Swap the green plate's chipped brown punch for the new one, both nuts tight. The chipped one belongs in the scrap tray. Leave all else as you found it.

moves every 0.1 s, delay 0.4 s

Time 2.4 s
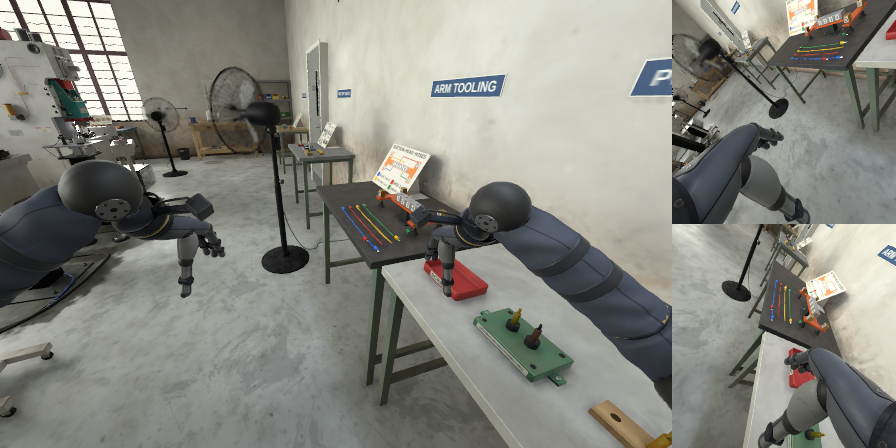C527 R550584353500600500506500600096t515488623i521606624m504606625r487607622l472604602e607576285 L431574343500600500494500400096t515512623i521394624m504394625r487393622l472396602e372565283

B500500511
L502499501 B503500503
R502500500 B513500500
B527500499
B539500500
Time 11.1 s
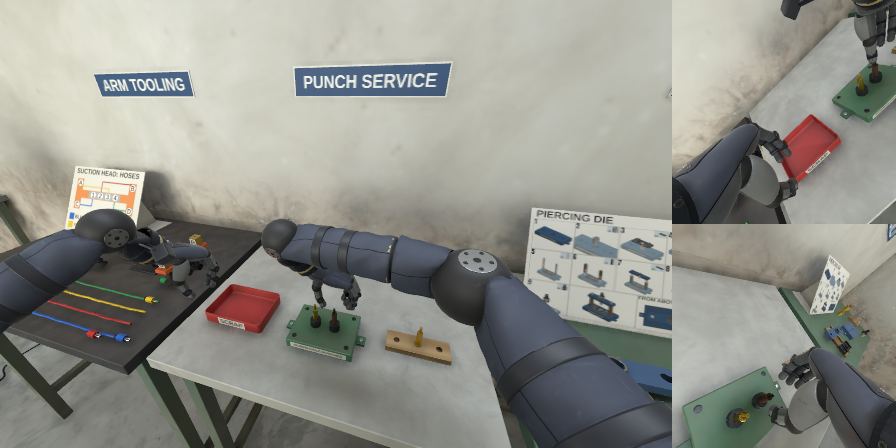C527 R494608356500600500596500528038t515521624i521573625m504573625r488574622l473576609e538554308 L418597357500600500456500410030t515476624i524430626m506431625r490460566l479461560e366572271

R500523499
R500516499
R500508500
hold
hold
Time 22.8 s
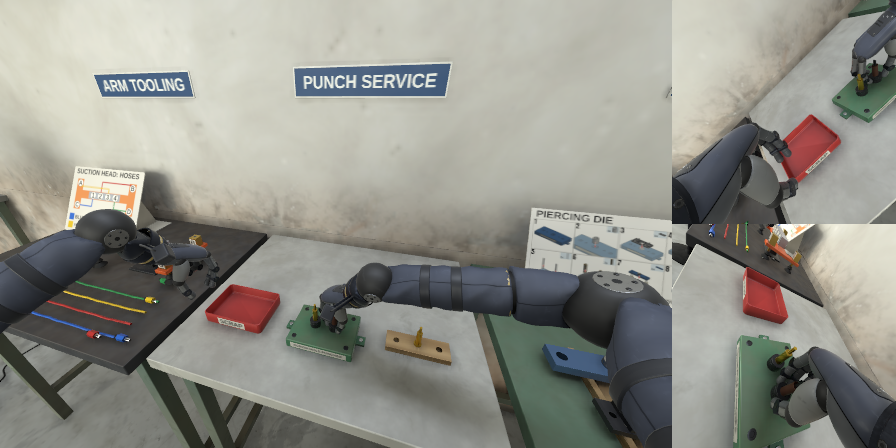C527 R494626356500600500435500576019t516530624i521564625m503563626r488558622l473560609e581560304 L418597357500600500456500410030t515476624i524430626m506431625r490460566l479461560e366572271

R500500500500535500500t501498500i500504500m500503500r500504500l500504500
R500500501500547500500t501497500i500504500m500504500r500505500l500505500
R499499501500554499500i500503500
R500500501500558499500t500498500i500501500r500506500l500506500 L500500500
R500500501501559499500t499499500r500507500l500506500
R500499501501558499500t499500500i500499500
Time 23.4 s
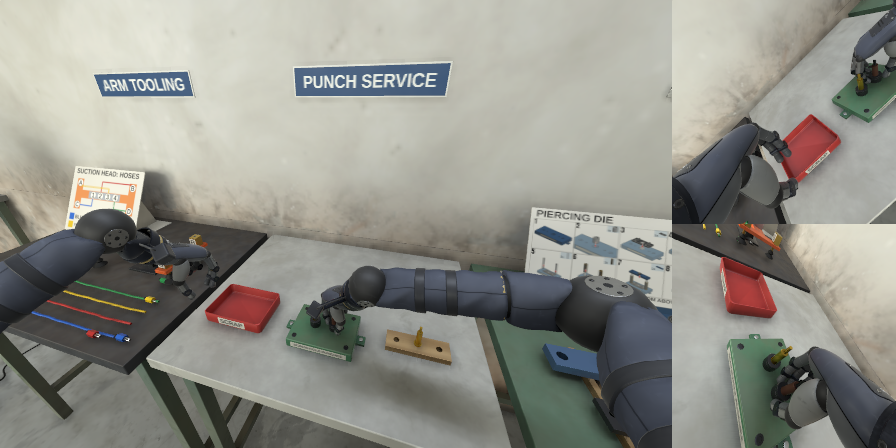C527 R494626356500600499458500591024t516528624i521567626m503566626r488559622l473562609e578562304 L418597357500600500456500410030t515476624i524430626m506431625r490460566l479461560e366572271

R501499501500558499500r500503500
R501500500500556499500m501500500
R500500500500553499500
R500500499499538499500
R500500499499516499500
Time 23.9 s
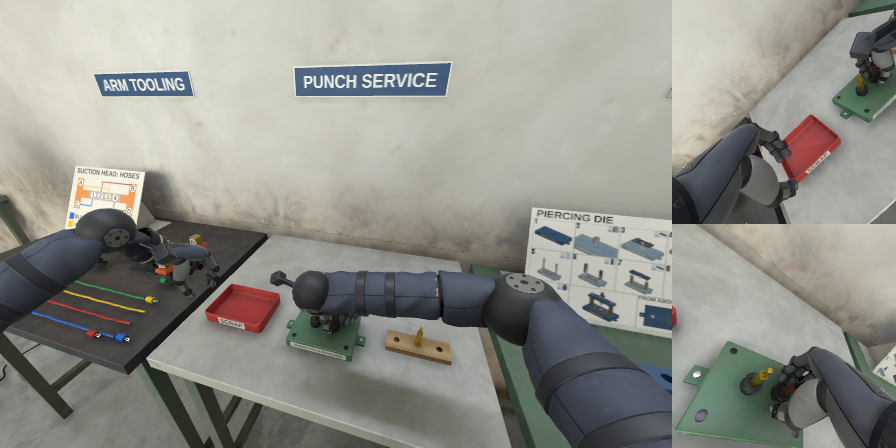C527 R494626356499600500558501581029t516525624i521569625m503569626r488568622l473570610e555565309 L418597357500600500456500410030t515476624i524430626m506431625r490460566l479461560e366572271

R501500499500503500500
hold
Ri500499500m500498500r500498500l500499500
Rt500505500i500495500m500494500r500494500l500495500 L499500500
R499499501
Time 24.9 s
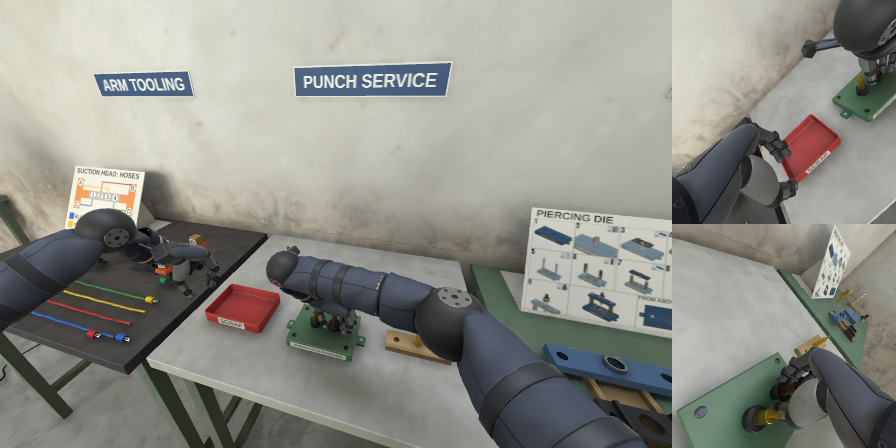C527 R494626356500600500598500518023t515528625i521565626m504565626r488565622l473567610e534569307 L418597357500600500456500410030t515476624i524430626m506431625r490460566l479461560e366572271

R500499500501465500500t500512497i499494499
R500500500500452500500t500509498i500494499
R500499500499446500500
R501500499499443500500t500511497i500494498 L501500500
R501500499500443501500t500513496i500494498e555492495
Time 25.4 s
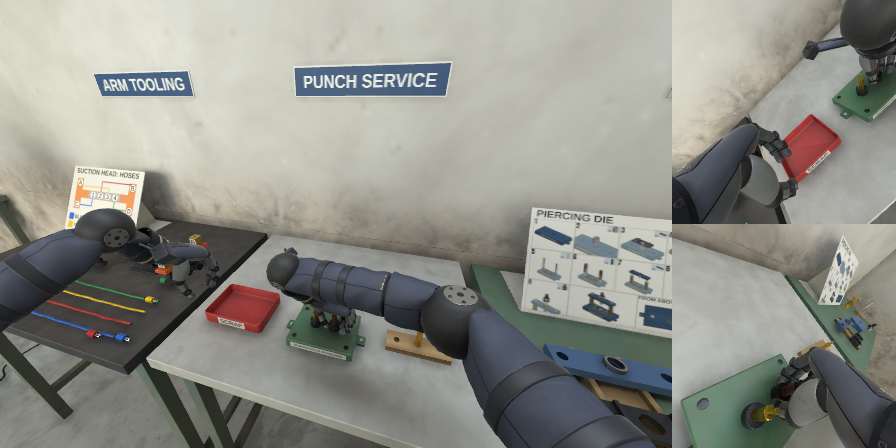C527 R494626356500600500595500532020t516529624i521564625m504564626r488559622l472561610e538568308 L418597357500600500456500410030t515476624i524430626m506431625r490460566l479461560e366572271

R501500499500443501500t500514496i500493498
R501500499500443500500t500513496
R501500499500446500500
R501500499499451501500
R500500500500465501500e516496494
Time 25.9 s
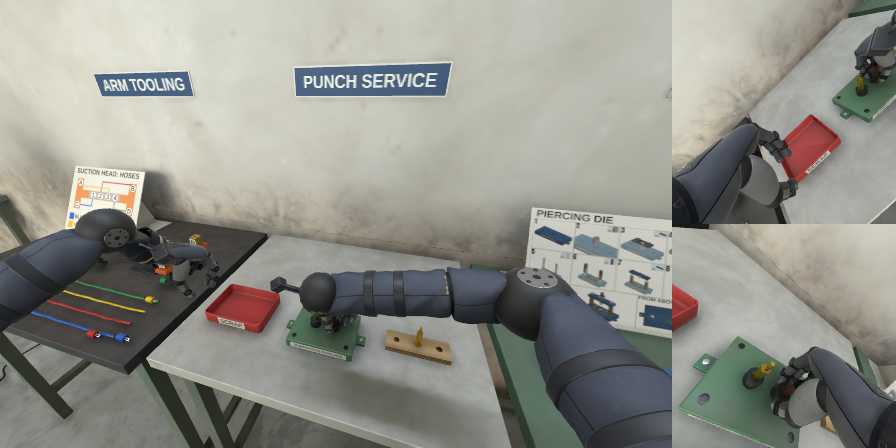C527 R494626356500600500525500597020t516529624i521564625m504564625r488559622l472561610e564562308 L418597357500600500456500410030t515476624i524430626m506431625r490460566l479461560e366572271

R500500501500484501500
R500500501500496501500t500510498i499493498
Rt500507498i499494498
Rt500508498
R500500500t500504499i500497500m500498500
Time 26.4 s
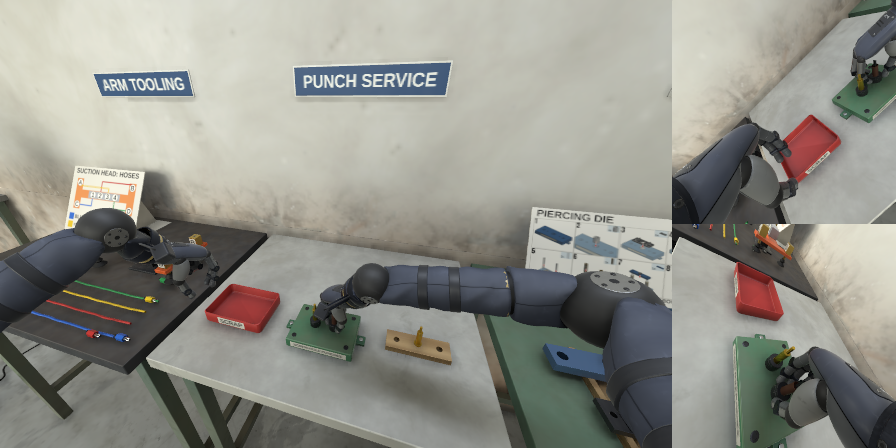C527 R494626355501600500438500579020t516530624i522564625m504564625r488559622l472561610e580560304 L418597357500600500456500410030t515476624i524430626m506431625r490460566l479461560e366572271

R500500500500502500500t500501500i500501500m500501500
R500500500500513500500t500499500i500502500m500502500r500502500l500502500e496505502
R500500500499530500500t500498500i500503500m500503500r500503500l500503500e490511504 Le500502500
R499500500499544500500t500498500i500503500m500503500r500504500l500504500
R499500501500552500500
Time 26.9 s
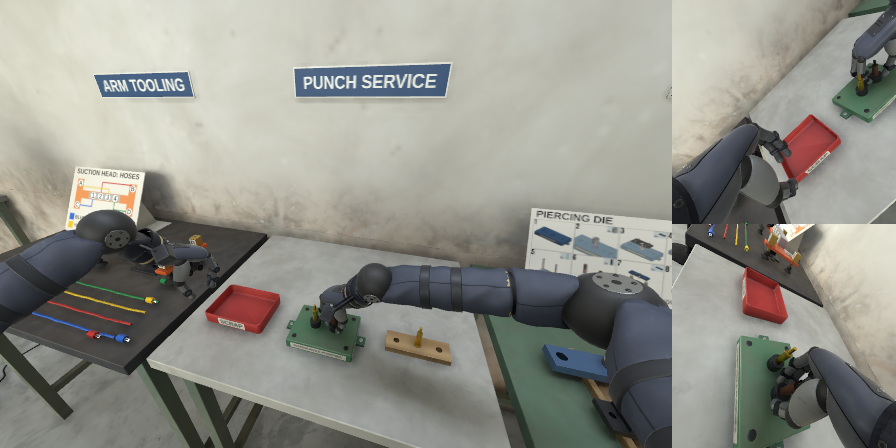C527 R494627356500600500436499577021t515529624i521564626m504564626r488559622l472561610e581560304 L418598357500600500456500410030t515476624i524430626m506431625r490460566l479461560e366572271

R499500501501557499500r500504500l500504500
R499499501501558499500t500499500m500501500r500507500l500507500
R500499501500558499500l500506500
R501500501499558499500e446507502
R501500500500557499500
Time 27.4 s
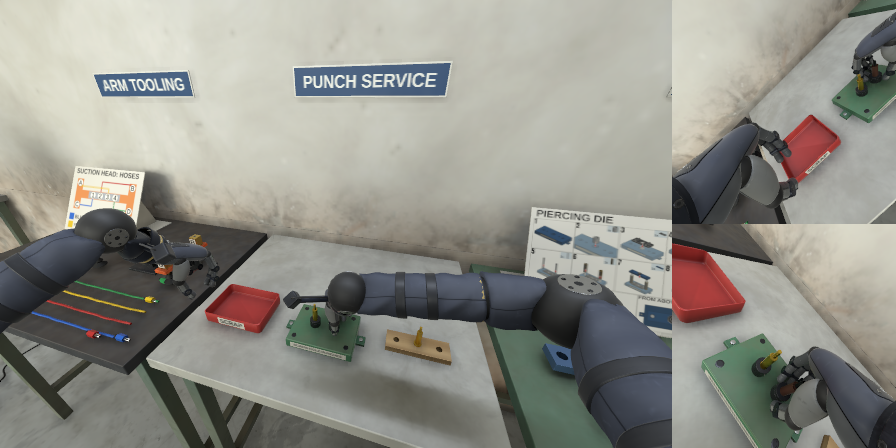C527 R494626356499600499501501600027t515526624i521568625m504568625r487563622l472565610e572563306 L418597357500600500456500410030t515476624i524430626m506431625r490460566l479461560e366572271

R500500499500554499500
R500501499499543499500
R500500499500522499500
R500500499500506500500
hold
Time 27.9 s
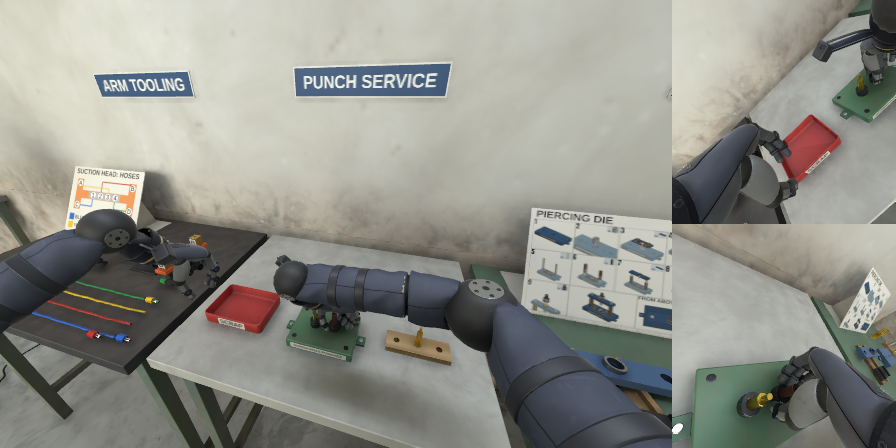C527 R494626357499600500584501555029t515525624i521568625m504568625r487569622l472571610e545567309 L418597357500600500456500410030t515476624i524430626m506431625r490460566l479461560e366572271

hold
hold
Rt500503500i500497500m500497500r500497500l500498500 L499500500
Rt500506500i500495500m500494500r500494500l500495500
R501499500500499500500i500495500
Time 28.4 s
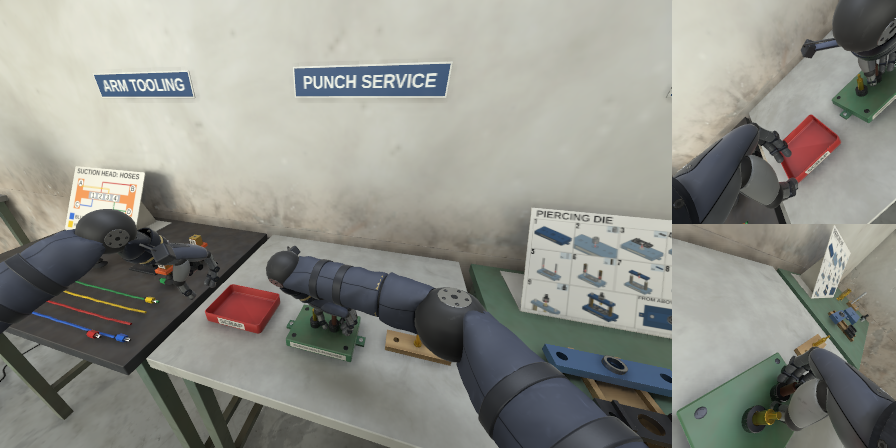C527 R494626356499600500598501518028t515525624i521568625m504568625r487569622l472571610e534569307 L418597357500600500456500410030t515476624i524430626m506431625r490460566l479461560e366572271

R501499500500498500500t500502500i500495500m500494500r500494500l500494500
R500500500500496500500t500503499i499498499m500499499r500495500l500494500
R500500500500491500500t501509498i499496499m500499499
R499500500500475500500t501515496i499494498m501498498
R499500500500459500500t501515496i500493498m501496499
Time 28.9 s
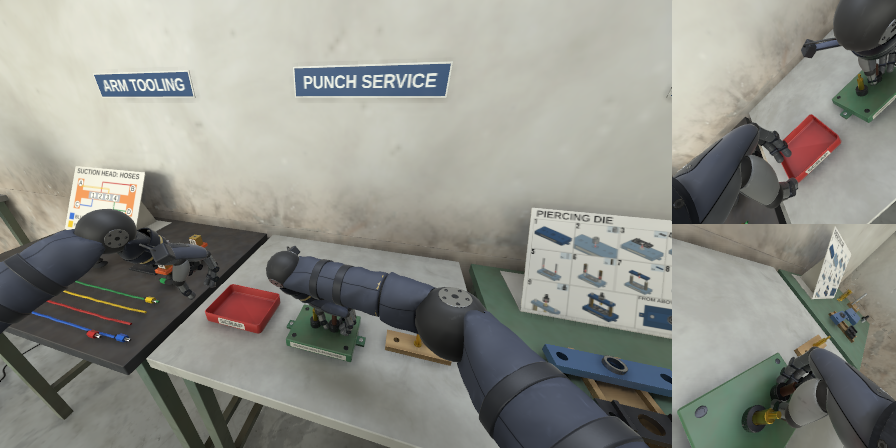C527 R494626356500600500598500519022t515528625i521565626m504564626r487564622l472567610e535569307 L417597357500600500456500410030t515476624i524430626m506431625r490460566l479461560e366572271

R500500500500449500500t500515496i500491497m501494498r500498500l500498500
R501500500500444500500t501514496
R500500500500443501500e552490498
R500500499500443501500
R500500499500443500500
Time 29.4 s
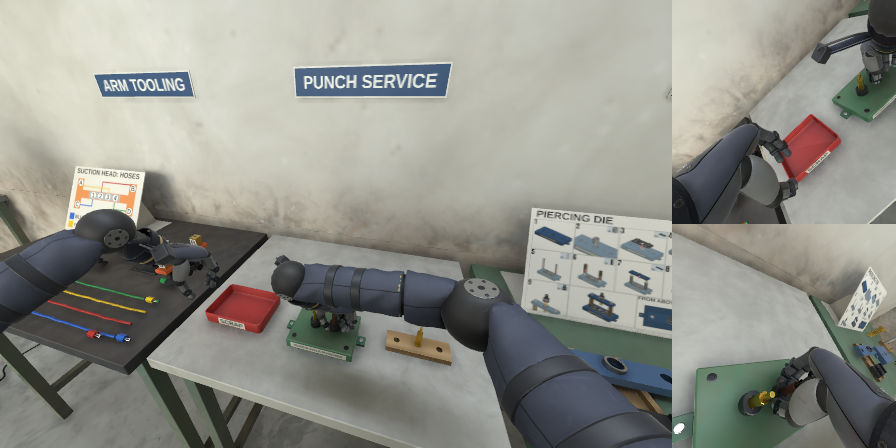C527 R494626357500600500579500561020t515530624i521564626m504565626r487559622l472561610e544567309 L418597357500600500456500410030t515476624i524430626m506431625r490460566l479461560e366572271

R500500499500444500500
R500500499499448501500
R500500499499455501500
R500500500500472501500e511496496 Le500499500
hold
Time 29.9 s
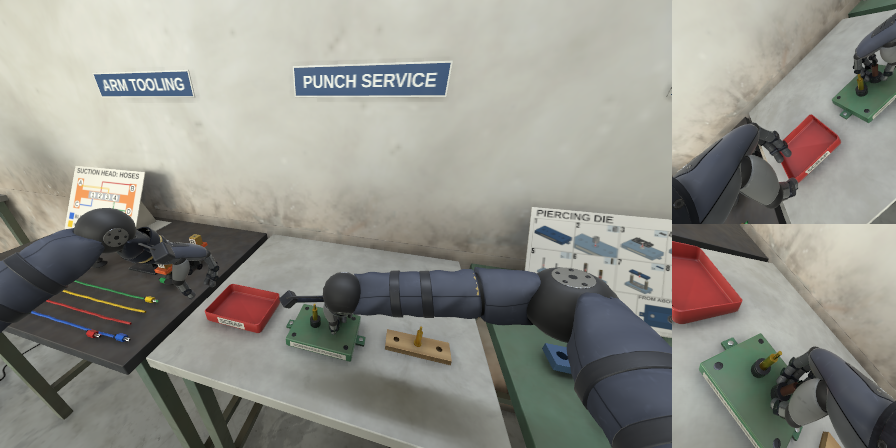C527 R493626356501600500494500600020t516530624i521564625m504564626r487558622l472560610e570561307 L417597357500600500456500410030t515476624i524430626m506431625r490460566l479461560e366572271

R500500501500499501500
hold
Rt500511497i500494499m500496499
R500500500500501500500t500504499i500498500m500498500
R500500500500505500500t500499500i500501500m500501500r500501500l500501500
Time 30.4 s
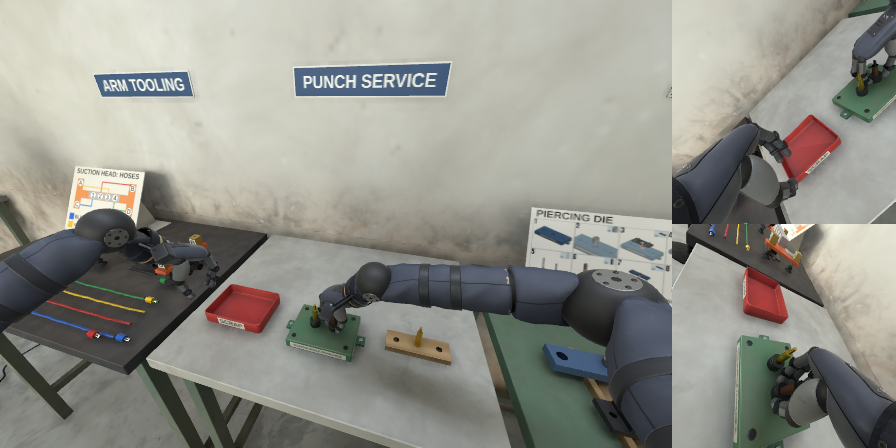C527 R494626356500600500435500576020t516530624i521564625m504564626r487558622l472560610e580559304 L417597357500600500456500410030t515476624i524430626m506431625r490460566l479461560e366572271

R499500500500520500500t500498500i500502500m500502500r500502500l500502500e495510502 Le500500500
R499501500500536500500t500497500i500503500m500504500r500504500l500504500
R500500501500548500500i500503500r500504500l500504500
R500499501500555500500 L500500500
R499499501500558499500t500499500i499500500r500507500l500507500 L500500500
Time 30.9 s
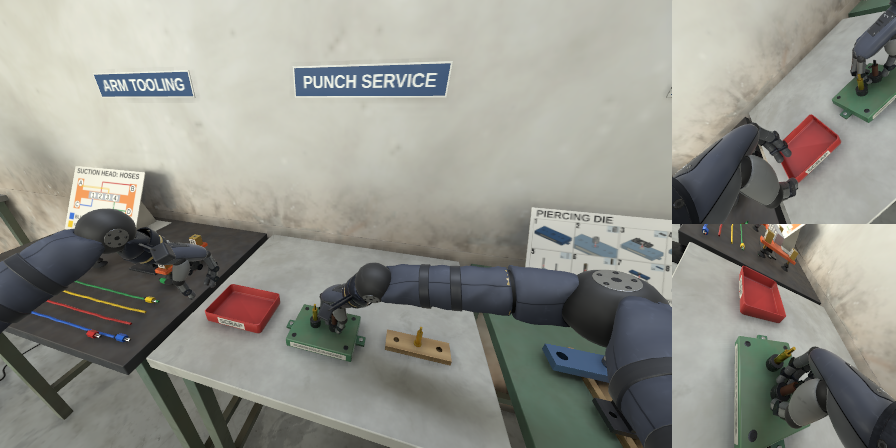C527 R494626356500600500441500581022t516528625i521565626m504565626r487558622l472560610e580559304 L417597357500600500456500410030t515476624i524430626m506431625r490460566l479461560e366572271

R499500501500558499500m500500499r500507500l500507500
R500500501500558499500
R501500500500558499500
R501499500500556499500i500501500
R500499500500552499500
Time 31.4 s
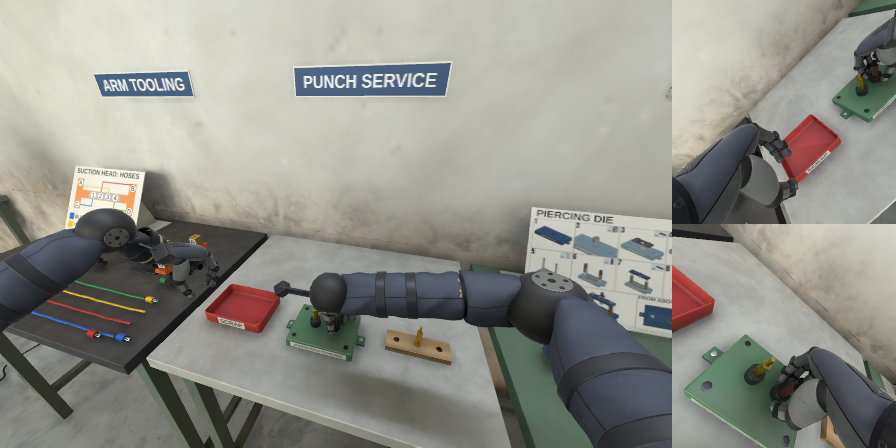C527 R494626356499600500532501595028t515526624i521568626m504568626r487565622l472567610e565563308 L418597357500600500456500410030t515476624i524430626m506431625r490460566l479461560e366572271

R500500499500535499500
R500500498500514499500
R500500499500503500500
hold
Rt500502500i500497500m500499500r500497500l500498500
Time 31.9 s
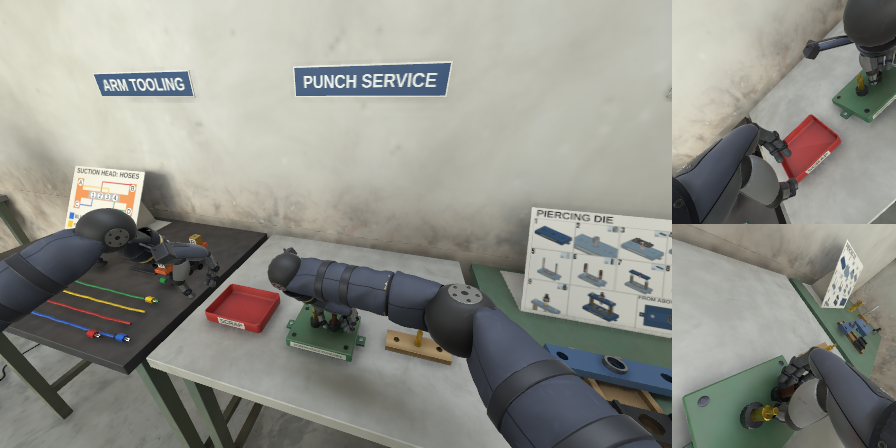C527 R494626357500600500597500524029t515525624i521568626m504568625r487569622l472571610e538568308 L418597357500600500456500410030t515476624i524430626m506431625r490460566l479461560e366572271

Rt500505500i500494500m500495500r500494500l500494500
R500500500500499500500t500505500
Rt500505500i500494500m500495500r500494500l501494500
R501499500500499500500t500502499i500497499m500500499r500495500l501495500
R500500500500497500500t500508498i500495498m500499499
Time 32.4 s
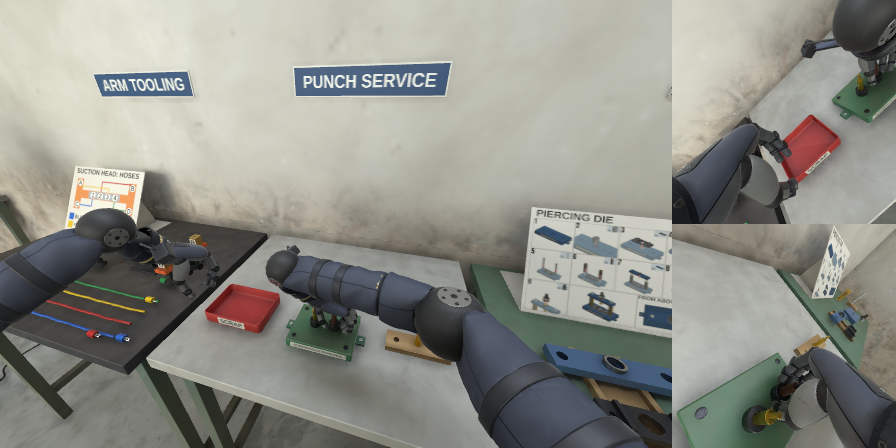C527 R494626356500600500598500518027t515526624i521567626m504568625r487568622l472570610e534569307 L418597357500600500456500410030t515476624i524430626m506431625r490460566l479461560e366572271

R500500500500494500500t501514496i500493497m500498499
R500499500500480500500t501515495i500492497
R500499500500463500500i500491498m500497499
R500500500500451500500t500513496m500496499l500499500
R501500500500445500500
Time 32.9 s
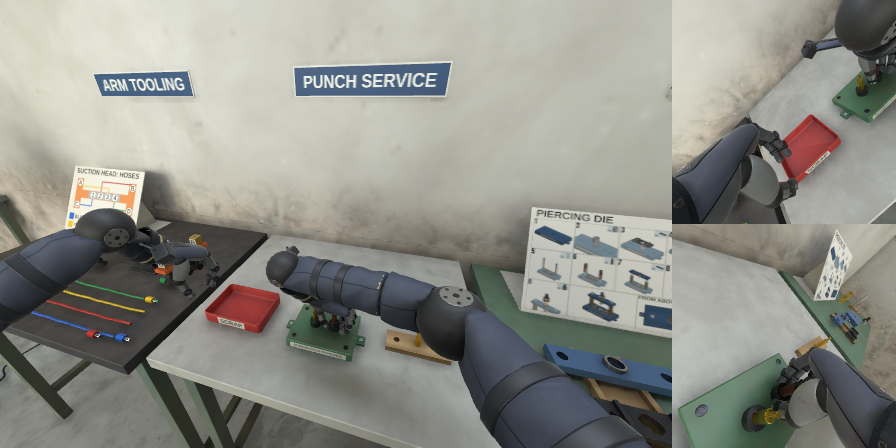C527 R494626356500600500598500521021t516528624i521564626m504565625r487559622l473562610e535569307 L418597357500600500456500410030t515476624i524430626m506431625r490460566l479461560e366572271

R502499499500443500500
R502499499500443501500
R502500499499443501500
R502500499499443500500
R502500499500447500500
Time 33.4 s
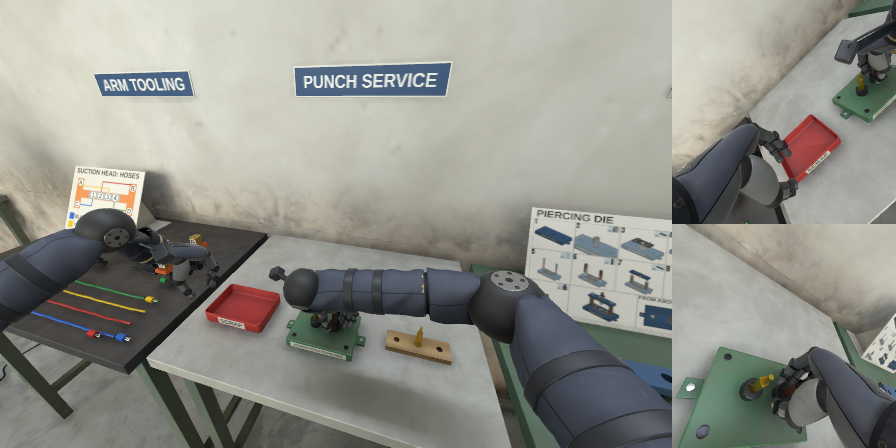C527 R493626356500600500552500585019t516530624i521563626m503564625r487559622l473560610e553564309 L418597357500600500456500410030t515476624i524430626m506431625r490460566l479461560e366572271

R502500500500452501500
R502500501500466501500
Re505496498
R501499502500497501500
hold
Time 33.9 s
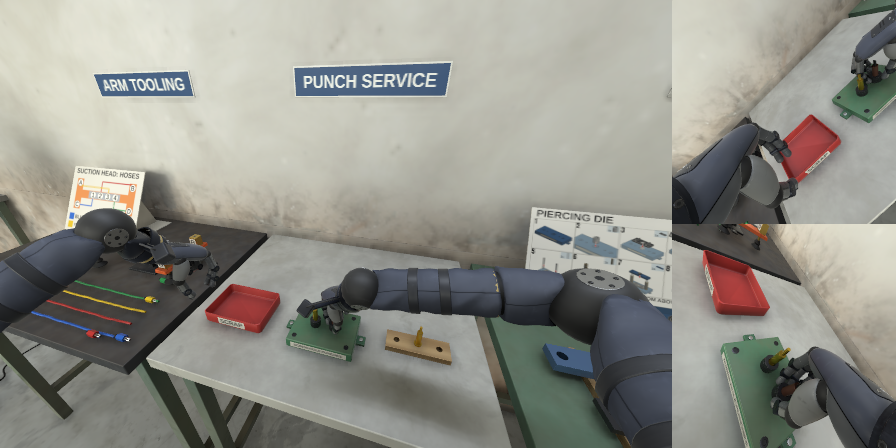C527 R493626355501600500453501588019t517530624i522563626m503565625r487559622l473560610e577560305 L418597357500600500456500410030t515476624i524430626m506431625r490460566l479461560e366572271

hold
Rt498512497
R501500501500502500500t499506499i499496499m501498499 L500500500
R501500501500506500500t500499500i500501500m500501500
R501500501500522500500t500498500i500502500m500502500r500502500l500502500e495511503
R500500502499538500500t500497500i500503500m500503500r500504500l500504500
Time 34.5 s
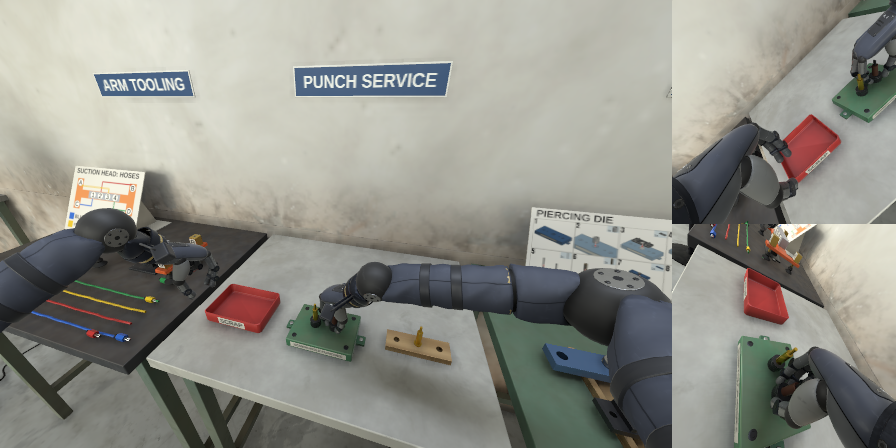C527 R493626356500600500435500576019t517530624i522563626m503564625r487559622l473560610e581559304 L418597357500600500456500410030t515476624i524430626m506431625r490460566l479461560e366572271

R500501502499549500500t500497500i500502500m500503500r500504500l500504500
R499499501500555499500m500502500
R498499500501558499500
R499500501501558499500i500501500r500501500l500501500e449512507
R500501501500558499500i500502500r500504500l500504500
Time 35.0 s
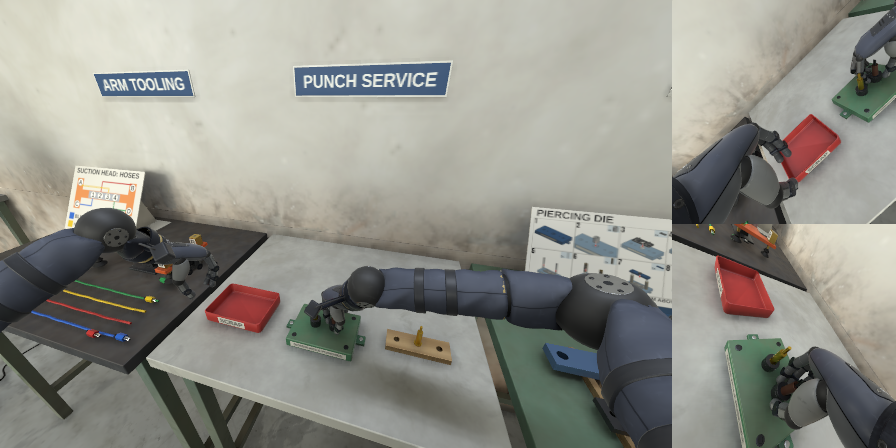C527 R494626356499600499462500592024t516528624i522566626m504567625r487561622l473562610e578561305 L417597357500600500456500410030t515476624i524430626m506431625r490460566l479461560e366572271

R500500500499558500500t500501500
R500500499499555500500
R500500499499550499500
R500501499500533499500
R500500499500513499500
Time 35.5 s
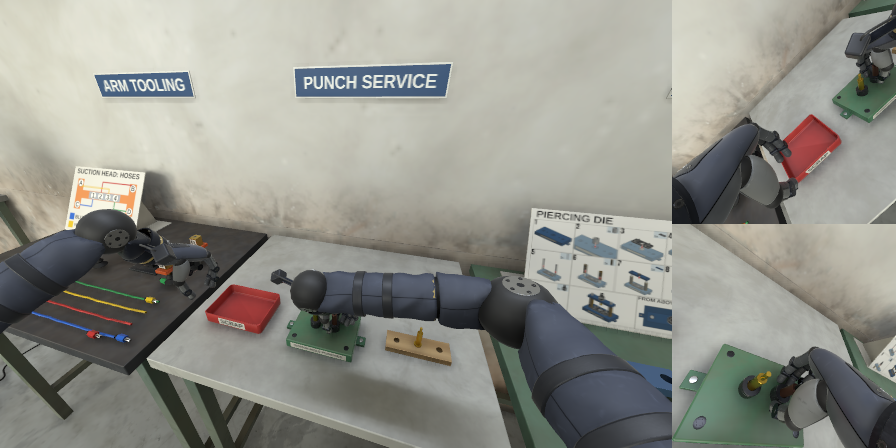C527 R494627357499600500562500578028t516525624i522568626m504569625r487564622l473566610e554566309 L418598357500600500456500410030t515476624i524430626m506431625r490460566l479461560e366572271

Rt499500500r500502500l500503500
hold
R500500500
Rt499500500
Rt499505500i499493499m500495500r500494499l500495500
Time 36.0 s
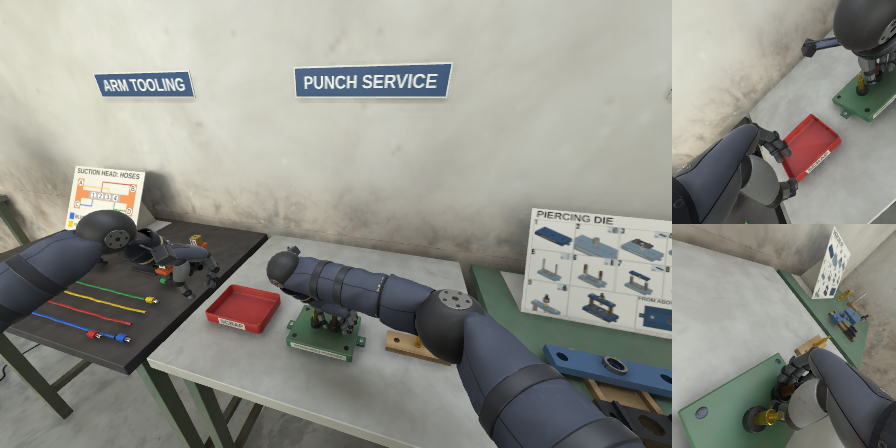C527 R494627356500600500598500518028t516526624i522569626m504569625r487567622l473568610e535570307 L418598357500600500456500410030t515476624i524430626m506431625r490460566l479461560e366572271

hold
R500500500500499500500i500493499m500495500r500494500l500495499
Rt500499500i500499500m500495500r500495500l500494499
R500500500500498500500t500502500i500499500m501499500r500495500l500494500
R500500500500495500500t501508498i499496499m501498499
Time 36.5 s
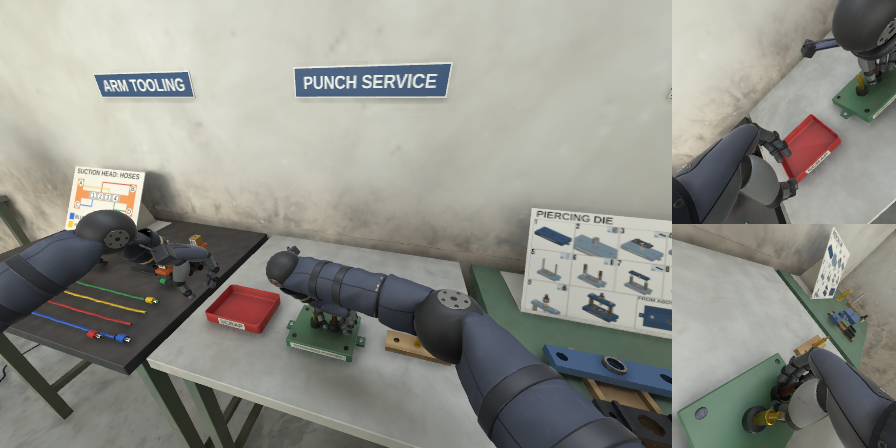C527 R494627357500600500598500518027t515526624i521568626m504568625r487568622l473570610e534570307 L418598357500600500456500410030t515476624i524430626m506431625r490460566l479461560e366572271

R500500500500487501500t501513496i499494498
R500500500500470501500t501512497
R500499500500455500500i500493498m500496498r500499500l500499500
R500499500500447500500m500495498
R500500499500444500500t500512497i500492498
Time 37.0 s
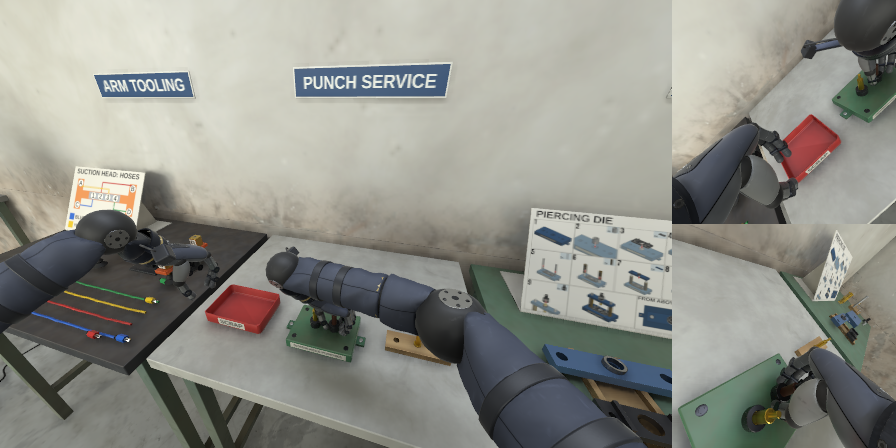C527 R494627357500600500598500521023t515527625i521565626m504564626r487560621l472562609e535570307 L418598357500600500456500410030t515476624i524430626m506431625r490460566l479461560e366572271

R501500499500443501500t500514496 L501500500
R501500499500443501500t500515496m500495499
R501500499500443500500
R501500499500445500500
R501500499500450501500t499514496i500492498m501495498
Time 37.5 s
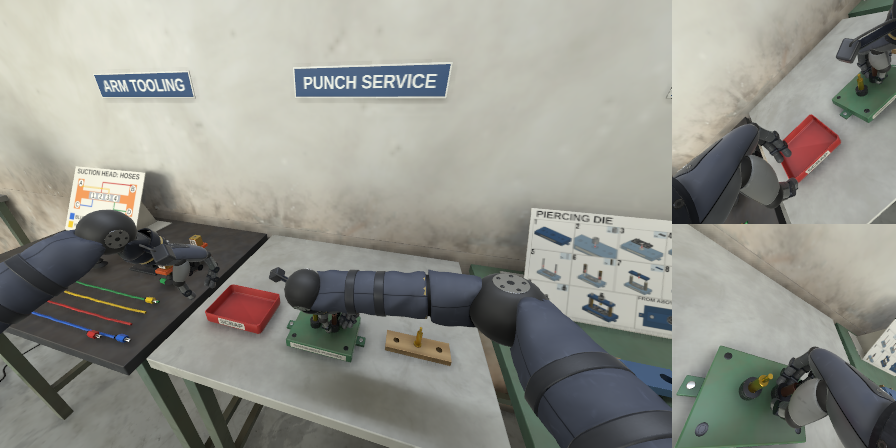C527 R493627356500600500551500586020t516529624i521563625m504564625r487558621l472560609e556564309 L418598357500600500456500410030t515476624i524430626m506431625r490460566l479461560e366572271

R501500500500459501500e519495493 Le500501500
R501500501500478501500
hold
Rt499513497
R500500501t498509497i499494498m500495498
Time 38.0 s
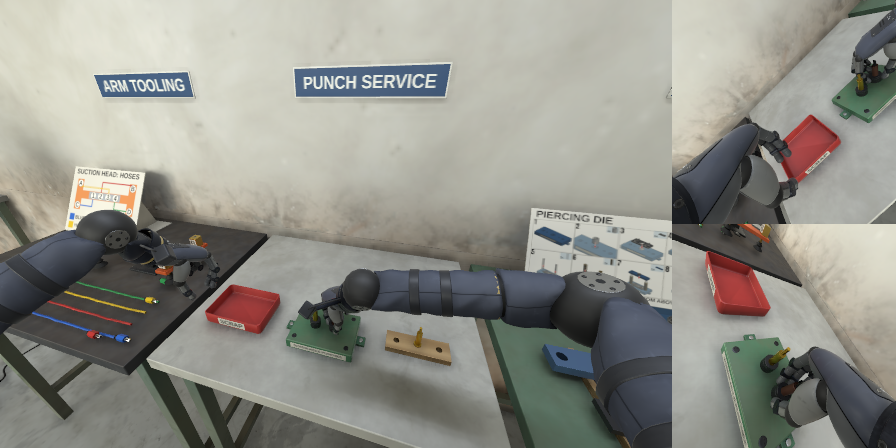C527 R493626356501600500452500588019t516530624i521564626m503564626r487558621l472559609e579561304 L418598357500600500456500410030t515476624i524430626m506431625r490460566l479461560e366572271

L500500500
R500500501500499500500t499509498
R500500501500500500500t500504499i500498499m500498499
R500500500500503500500t500501500i500501500m500501500
R500500500500516500500t500499500i500502500m500503500r500502500l500502500e497507502
R500500500499533500500t500498500i500503500m500504500r500504500l500504500
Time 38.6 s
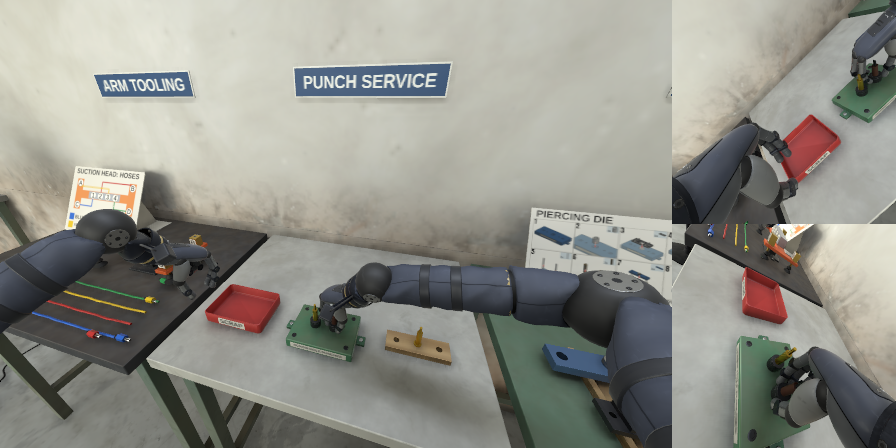C527 R493626356500600500436499577020t516529624i521563625m504564625r487558621l472559609e581559304 L418597357500600500456500410030t515476624i524430626m506431625r490460566l479461560e366572271

R500500501500546500500t500496500i500504500m500504500r500505500l500505500e477508508 Le500500500
R499500501500554500500
R499500501500557500500t500498500r500505500l500504500
R499499501500558499500r500506500l500507500
R499499501500558499500t500501500
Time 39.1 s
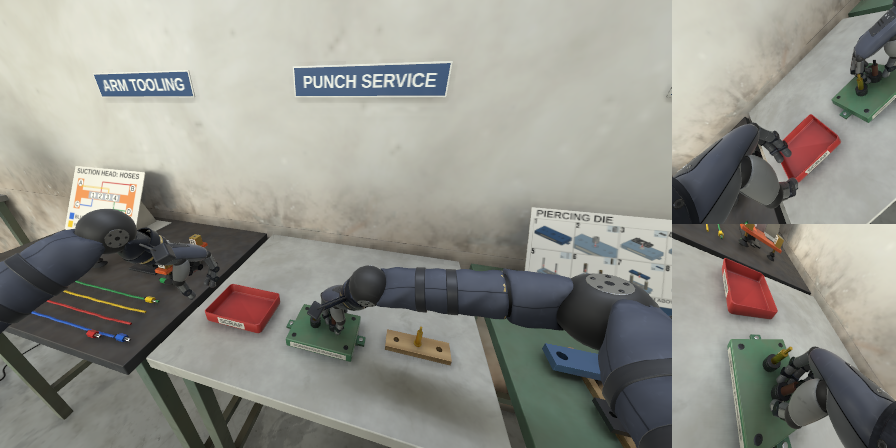C527 R493626356500600499457500590024t516527625i522566625m504566625r487559621l472561609e578561304 L418597357500600500456500410030t515476624i524430626m506431625r490460566l479461560e366572271

R500500500500558499500
R500500499500556499500
R500500499499552499500r500501500
R500501499499539499500t499500500
R500501499500518500500
